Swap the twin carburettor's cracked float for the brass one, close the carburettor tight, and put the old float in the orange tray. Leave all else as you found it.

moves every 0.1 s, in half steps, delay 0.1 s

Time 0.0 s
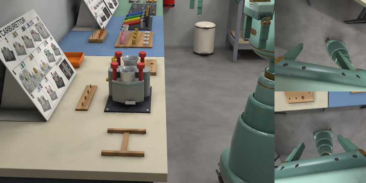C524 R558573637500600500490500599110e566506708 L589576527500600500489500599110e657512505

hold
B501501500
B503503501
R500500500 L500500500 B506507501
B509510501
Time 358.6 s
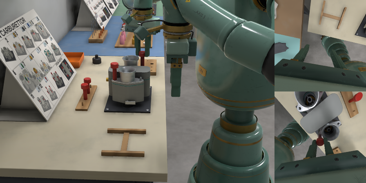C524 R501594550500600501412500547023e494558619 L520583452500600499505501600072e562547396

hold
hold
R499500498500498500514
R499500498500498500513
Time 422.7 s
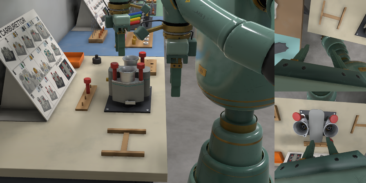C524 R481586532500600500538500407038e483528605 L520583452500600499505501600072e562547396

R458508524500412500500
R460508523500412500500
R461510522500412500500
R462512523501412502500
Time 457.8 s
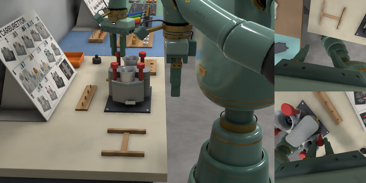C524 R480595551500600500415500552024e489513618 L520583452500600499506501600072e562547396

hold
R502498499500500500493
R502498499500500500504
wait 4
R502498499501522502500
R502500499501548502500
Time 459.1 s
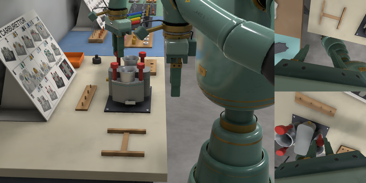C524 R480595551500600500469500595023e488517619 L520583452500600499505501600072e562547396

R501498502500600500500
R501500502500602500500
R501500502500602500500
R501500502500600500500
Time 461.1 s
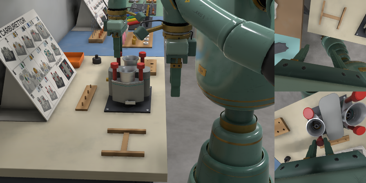C524 R480595550499600500466500406023e490539622 L520583452500600499506501600072e562547396

R503498500500602500500
R503498500500602500500
R503498500500600500500
R503498500499598498500
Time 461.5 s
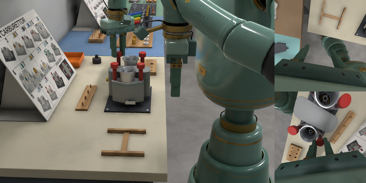C524 R480595551500600501410500456023e491544622 L520583452500600499505501600072e562547396

R503498500499594498500
R503500500500586500500
R503500500500576500500
R503500500500568500500
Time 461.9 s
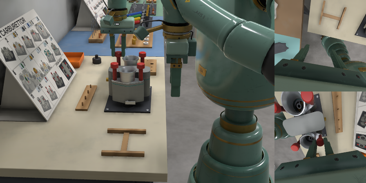C524 R480595551500600501403500526023e492549621 L520583452500600499505501600072e562547396

R501498502500560500500
R501498502500552500500
R500498500500544500500
R500498500498538501500
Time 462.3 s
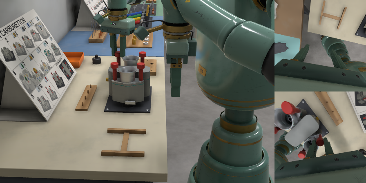C524 R480595551500600501417500556024e493552621 L520583452500600499505501600072e562547396

R500498500498530501500
R500500500500524500500
hold
R500500500500504500500
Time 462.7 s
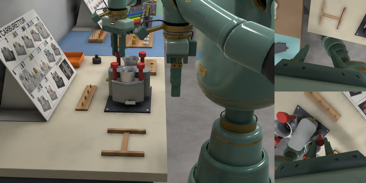C524 R480595551500600500427500569023e493554620 L520583452500600499505501600072e562547396

hold
hold
R500500500500506500500
R501500502500512500500e504518495
R501500502500516500500
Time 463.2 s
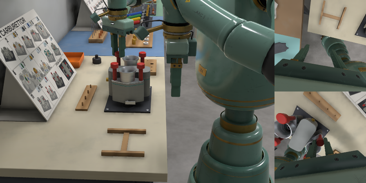C524 R480595551500600500430500572023e494555620 L520583452500600499505501600072e562547396

R501500502500514500500
R500500500500510500500
hold
hold
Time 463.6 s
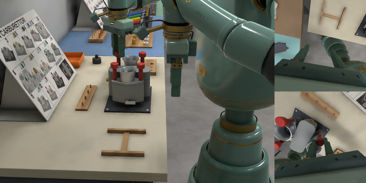C524 R480595551500600500435500576023e494558619 L520583452500600499506501600072e562547396

R500500500500502500515
hold
hold
hold
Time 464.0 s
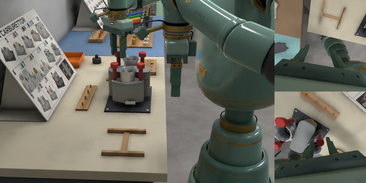C524 R480595551500600500436500576038e494558619 L520583452500600499505501600072e562547396

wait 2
R500488500500478500500
R502476499500454500500
R502470499500430500500
R500470503500410500500
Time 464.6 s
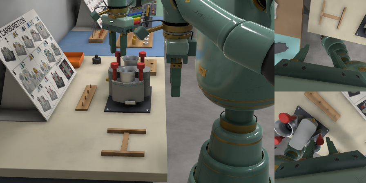C524 R480591551500600500415500552038e492553620 L520583452500600499505501600072e562547396

R495476514500402500500
R488484524500402500503
R482490539500402500500
R475494551500400500494
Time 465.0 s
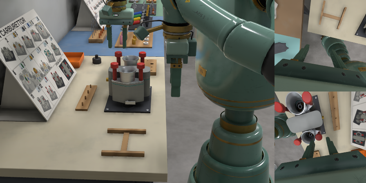C524 R478587554500600500401500490041e493544625 L520583452500600499505501600072e562547396

R475494554500400500500
R476496555500402500500
R477500557500402500500
R480504560500402500500
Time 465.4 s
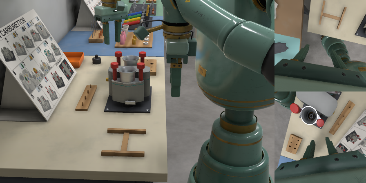C524 R473587566500600500434500425035e498537635 L520583452500600499505501600072e562547396

R479508566500402500500
R475510571501400502500
R473514575501400502503
R472518576500402500500
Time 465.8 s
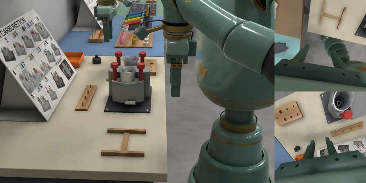C524 R468589581500600500503500400035e506533644 L520583452500600499505501600072e562547396

R471522579500402500500
R474524582500402500495
R475528581501402502500
R476532575501404502500
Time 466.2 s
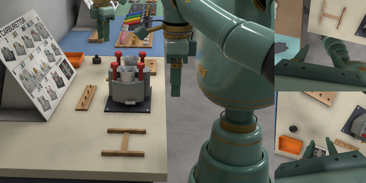C524 R462594598500600500570499428033e514532650 L520583452500600499505501600072e562547396

R477532572500406500500
R475532571500406500500
R474532569501408502500
R476532568501408502497
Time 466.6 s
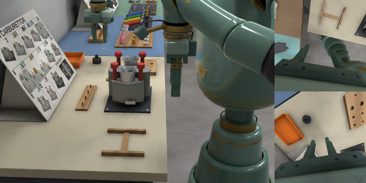C524 R457601614501600500600499491033e517532652 L520583452500600499505501600072e562547396

R477540567500408500500
R479548563500410500500
R486556545501424502500
R496562528501446502500
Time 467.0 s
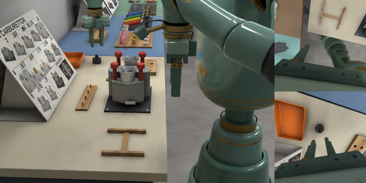C524 R452611628501600500584500555030e517535652 L520583452500600499506501600072e562547396

R498554514500472500500
R499540506
R501522502500498503500
hold
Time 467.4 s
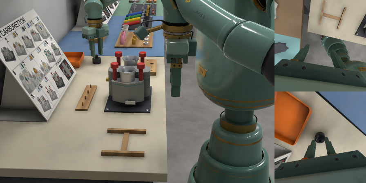C524 R452622631501600500572500570030e515538650 L520583452500600499505501600072e562547396

R500498500500500500500
hold
R500500500
hold
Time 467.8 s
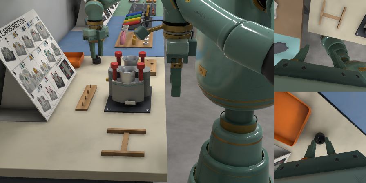C524 R452622631500600500571500570030e515538650 L520583452500600499505501600072e562547396

hold
hold
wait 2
R499498498500500500497
hold
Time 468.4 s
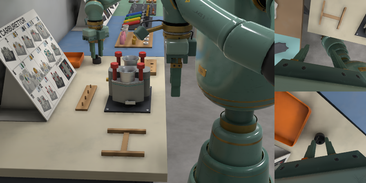C524 R452622631500600500572500570027e515538650 L520583452500600499506501600072e562547396

R497498500500500500497
hold
R500498500500500500497
hold
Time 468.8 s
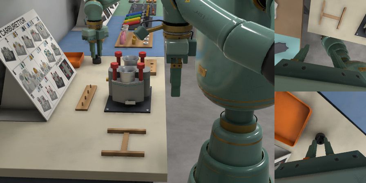C524 R451622631501600500572500570021e515538650 L520583452500600499505501600072e562547396

R502498499500500500497
hold
R501500502500500500497
hold
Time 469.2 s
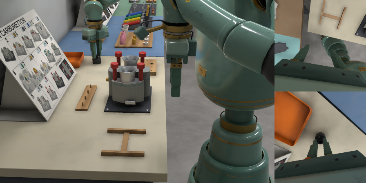C524 R451622631501600500571500570015e515538650 L520583452500600499505501600072e562547396

R500500500500500500497
hold
R500498500500500500497
hold
R502500499500500500497
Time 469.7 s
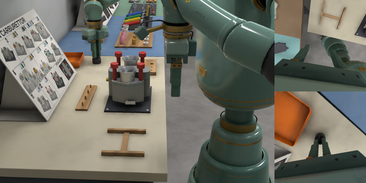C524 R451622631501600500571500570013e515538650 L520583452500600499505501600072e562547396

R502500499
R500498500500500500497
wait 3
R500494500
R500486500
R500478500
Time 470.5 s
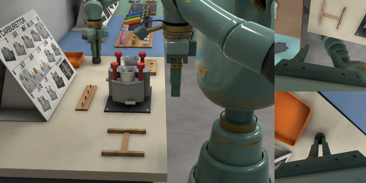C524 R451620631501600500572500570013e515537650 L520583452500600499505501600072e562547396

R497472500
R492470499
R483468500
R471470502
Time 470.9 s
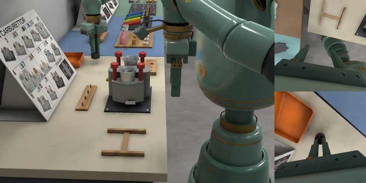C524 R448613631501600500571500570013e515536650 L520583452500600499505501600072e562547396

R463476500
R460488500
R457496500
R459500498
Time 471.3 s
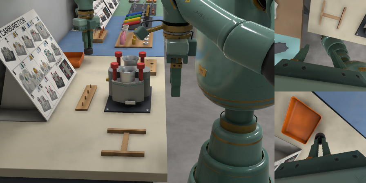C524 R440611631501600499571500570013e508536645 L520583452500600499505501600072e562547396

R459500498
R459498498
R460500500
R461506502
